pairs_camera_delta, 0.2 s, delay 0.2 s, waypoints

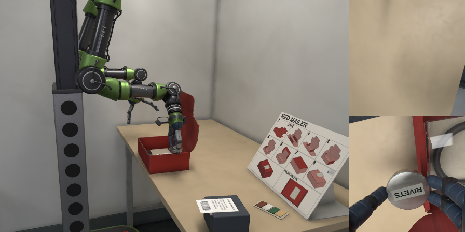R 7 134 1263, 2 97 23, -25 -22 94, 48, tips 0 -32 145, 12 33 146, -12 32 147. L -175 2 1679, 35 90 27, -88 41 -25, 126, tips 0 90 136, 12 -89 137, -12 -89 137. Base. Camera 553, 2 -97 -24

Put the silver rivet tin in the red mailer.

R: position x=-40 y=-15 z=+99 rotation rx=+0.3 ry=-0.5 rz=+2.2 grip=-15 thumb thumb_x=+0 thumb_y=+13 thumb_z=-3 index index_x=+0 index_y=-11 index_z=-2 middle middle_x=+0 middle_y=-11 middle_z=-2 | L: position x=+0 y=+0 z=-1 thumb thumb_x=+0 thumb_y=+0 thumb_z=+0 index index_x=+0 index_y=+1 index_z=+0 middle middle_x=+0 middle_y=+0 middle_z=+0 | base forward=+0 left=+0 turn_left=+0.0
